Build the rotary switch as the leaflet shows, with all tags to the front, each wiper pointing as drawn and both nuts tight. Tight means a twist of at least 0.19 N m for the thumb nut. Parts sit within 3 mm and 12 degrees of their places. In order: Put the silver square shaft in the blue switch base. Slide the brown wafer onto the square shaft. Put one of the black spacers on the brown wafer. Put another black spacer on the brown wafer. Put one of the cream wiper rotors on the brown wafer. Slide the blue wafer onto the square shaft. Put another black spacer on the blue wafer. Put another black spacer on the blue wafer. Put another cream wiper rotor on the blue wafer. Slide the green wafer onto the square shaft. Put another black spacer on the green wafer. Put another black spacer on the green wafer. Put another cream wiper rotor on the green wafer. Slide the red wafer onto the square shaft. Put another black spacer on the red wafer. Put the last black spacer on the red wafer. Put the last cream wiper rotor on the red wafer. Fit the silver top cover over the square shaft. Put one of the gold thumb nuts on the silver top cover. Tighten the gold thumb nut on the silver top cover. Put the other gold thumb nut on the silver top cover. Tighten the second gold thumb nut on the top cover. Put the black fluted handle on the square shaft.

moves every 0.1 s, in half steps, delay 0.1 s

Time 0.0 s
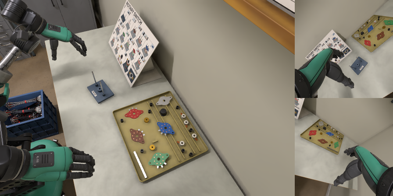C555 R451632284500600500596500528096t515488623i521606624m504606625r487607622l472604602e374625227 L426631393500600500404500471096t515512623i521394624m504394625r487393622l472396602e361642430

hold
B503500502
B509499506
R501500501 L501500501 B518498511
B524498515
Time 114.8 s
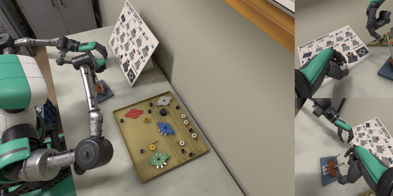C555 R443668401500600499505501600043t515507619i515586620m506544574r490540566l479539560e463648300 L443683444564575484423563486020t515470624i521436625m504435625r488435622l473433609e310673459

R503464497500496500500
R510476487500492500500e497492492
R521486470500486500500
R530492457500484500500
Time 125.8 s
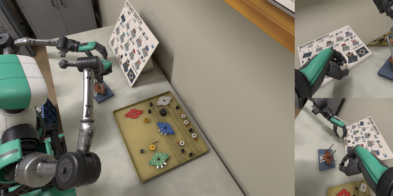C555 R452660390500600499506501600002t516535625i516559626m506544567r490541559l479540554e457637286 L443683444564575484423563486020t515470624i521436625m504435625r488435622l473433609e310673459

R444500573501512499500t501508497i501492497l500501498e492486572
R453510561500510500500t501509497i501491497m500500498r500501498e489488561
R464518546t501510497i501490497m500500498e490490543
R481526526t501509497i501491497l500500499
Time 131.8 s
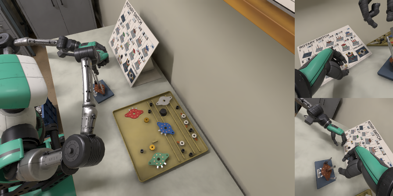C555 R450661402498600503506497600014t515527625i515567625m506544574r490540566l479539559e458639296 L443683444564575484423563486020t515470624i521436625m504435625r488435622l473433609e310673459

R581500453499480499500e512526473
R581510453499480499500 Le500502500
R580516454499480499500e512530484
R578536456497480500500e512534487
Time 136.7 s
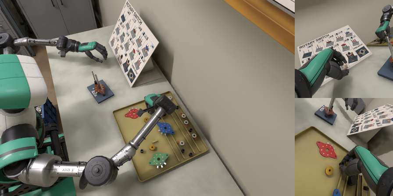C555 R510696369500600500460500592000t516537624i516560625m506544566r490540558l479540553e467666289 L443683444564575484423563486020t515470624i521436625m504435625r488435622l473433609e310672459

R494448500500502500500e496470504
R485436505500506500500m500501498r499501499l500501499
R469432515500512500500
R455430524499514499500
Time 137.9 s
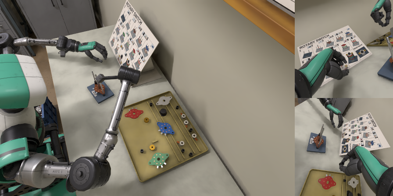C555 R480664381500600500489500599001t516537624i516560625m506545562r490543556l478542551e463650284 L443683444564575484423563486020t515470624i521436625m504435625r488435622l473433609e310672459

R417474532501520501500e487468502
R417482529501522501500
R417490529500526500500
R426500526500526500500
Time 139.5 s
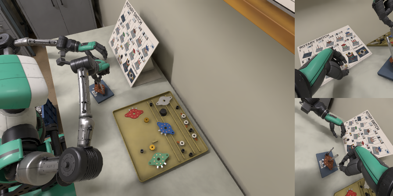C555 R449666393500600500520500598001t516537624i516560625m506545562r490543556l478542551e458638287 L443683444564575484424563486020t515470624i521436625m504435625r488435622l473433609e310673459

hold
R500502500
hold
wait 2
R500498497503500500500
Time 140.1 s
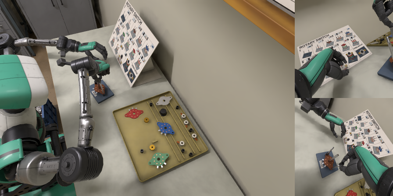C555 R450666393500600500520500598001t516537624i516560625m506545562r490543556l478542551e458638287 L443683444564575484423563486020t515470624i521436625m504435625r488435622l473433609e310673459

R501498496507500501500
R501500496510500501500
R500504497
hold
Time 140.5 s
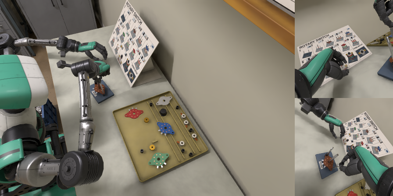C555 R450667393499600505520495598001t516537624i516560625m506545562r490543556l478542551e458640285 L443683444564575484423563486020t515470624i521436625m504435625r488435622l473433609e310673459

R497502500
R499502499
R499504499
hold
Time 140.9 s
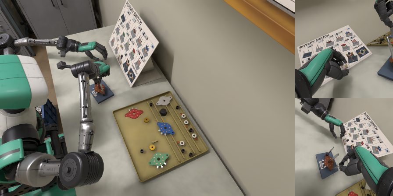C555 R450667393499600505520495598001t516537624i516560625m506545562r490543556l478542551e458640285 L443683444564575484424563486020t515470624i521436625m504435625r488435622l473433609e310673459

R500502500
R501504499
R500506497
R499506499t501510497i502489496
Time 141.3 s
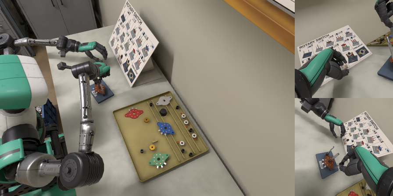C555 R450668392499600505520495598001t516537624i516560625m506545562r490543556l478542551e458641284 L443683444564575484423563486020t515470624i521436625m504435625r488435622l473433609e310673459

R499508501
hold
R499504499
R499500499
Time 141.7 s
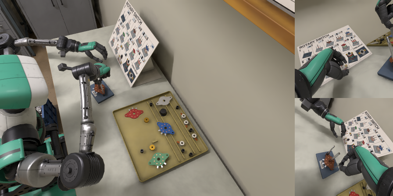C555 R450670393499600505520495598001t516536624i516559625m506545562r490543556l478542551e459641284 L443683444564575484423563486020t515470624i521436625m504435625r488435622l473433609e310673459

hold
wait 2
Rt501508498i501492498
Rt500503499i500497499
Rt500499500i500501500
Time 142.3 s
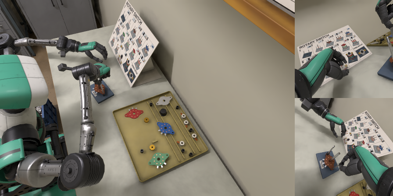C555 R450670392499600505520495598001t516536624i516559625m506545562r490543556l478542551e459641284 L443683444564575484423563486020t515470624i521436625m504435625r488435622l473433609e310673459

Ri500501500
Rt500498500i500502500
Rt500498500i500502500
Rt500493500i500506500m500500502r500499501l500499501
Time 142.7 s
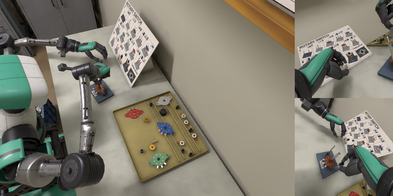C555 R450670392499600505520495598004t515534624i516561625m506545562r490543556l478542551e459641284 L443683444564575484423563486020t515470624i521436625m504435625r488435622l473433609e310673459

Rt500491500i500507500r500500503l500500503
Ri499505500m500498507r500498506l500499503
Ri499503500m500498508r500499503l501498506
Rm500499508r500497504
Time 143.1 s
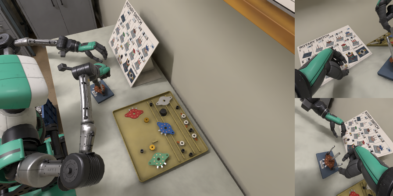C555 R450670392499600505520495598015t515526624i516568625m506545565r490542559l478541553e459641284 L443683444564575484423563486020t515470624i521436625m504435625r488435622l473433609e310673459

Rm500500505r500498504l500500503
R500496500l500500502
R500484500m500500502
R500470500r500501501
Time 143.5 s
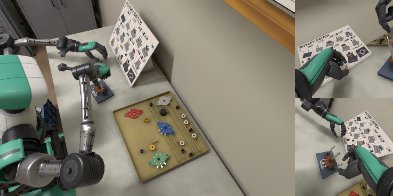C555 R450669392499600505520495598017t515525624i515569625m506543573r490539565l478540558e459641284 L443683444564575484423563486020t515470624i521436625m504435625r488435622l473433609e310673459

R510460496r500501501l500500501
R522458488500498497500e493488496
R534472482498492487500
R538488481498486479500
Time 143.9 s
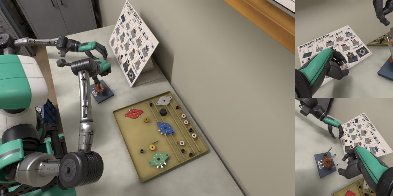C555 R452662391500600505519495598017t515525624i515569625m507543574r490540566l478539559e458640284 L443683445564575484424563486020t515470624i521436625m504435625r488435622l473433609e310673459

R535498481499482475500
R532500481499482472500
R533500477498484476500
R542502474498488482500
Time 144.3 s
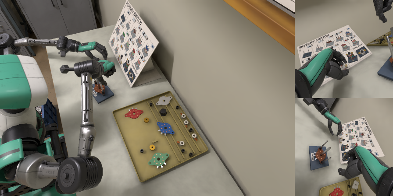C555 R460661388516599505507494600017t515525624i515569625m507543574r490540566l478540559e458641281 L443683444564575484423563486020t515470624i521436625m504435625r488435622l473433609e310673459

R554504469500492486500
R561506467500492489500e499518469
R567510464500492489500
R570516462500492489500
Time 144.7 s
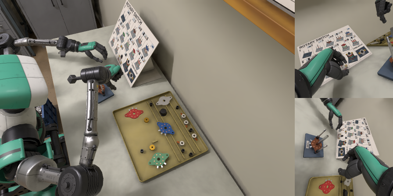C555 R471662382527596506499494600017t515525624i515569625m507543574r490540566l478540559e458644275 L443683444564575484423563486020t515470624i521436625m504435625r488435622l473433609e310673459

R577518457500494489500
R582518454500494489500
R587518453498492487500e498524473
R587520453498492487500e497522475
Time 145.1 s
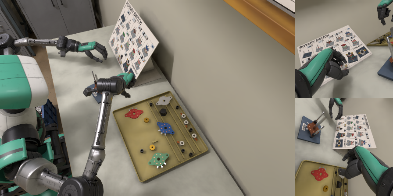C555 R487665373534594508493494600017t515525624i515569625m507543574r490540566l478540559e459651269 L443683444564575484424563486020t515470624i521436625m504435625r488435622l473433609e310673459

R589522453500492489500e498522479
R594526454500492489500
R594524451500492486500
R589524450498492487500
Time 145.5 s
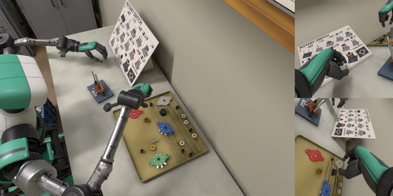C555 R506670364541591510487496599017t515525624i515569625m507543574r490540566l478540559e458655265 L443683444564575484424563486020t515470624i521436625m504435625r488435622l473433609e310673459

R588520451500494489500
R585520454500494489500
R584518456500494489500e504508507
R582518457498494490500
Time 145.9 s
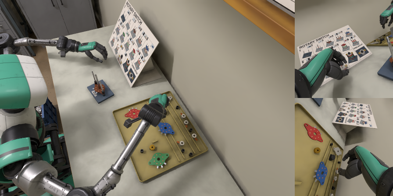C555 R525674354548587512481497598017t515525624i515569625m507543574r490540566l478540559e459660264 L443683444564575484423563486020t515470624i521436625m504435625r488435622l473433609e310673459

R578518459500496492500
R575526459500496494500
R578526461500498494500
R580528466498498493500
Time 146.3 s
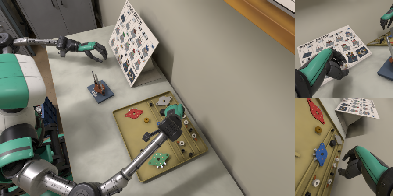C555 R542679345552584514477498597017t515525624i515569625m507543574r490540566l478540559e461662269 L443683444564575484423563486020t515470624i521436625m504435625r488435622l473433609e310672459

R571526469500498494500
R560522469500498494500
R543516475
R528510485
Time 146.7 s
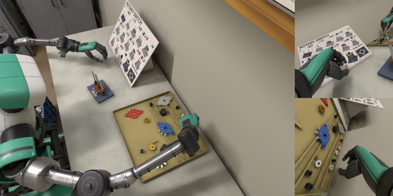C555 R557684338554583515475499597017t515525624i515569625m507543574r490540566l478540559e465664279 L443683444564575484423563486020t515470624i521436625m504435625r488435622l473433609e310672459

R513514493499500499500
R503520497
R499524499
R500520500
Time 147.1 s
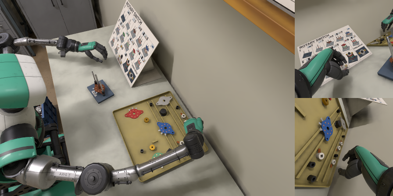C555 R561688336555582514475500597017t515525624i515569625m507543574r490540566l478540559e466665283 L443683444564575484424563486020t515470624i521436625m504435625r488435622l473433609e310672459

R499514499
R497510500
R499508499
R499506499
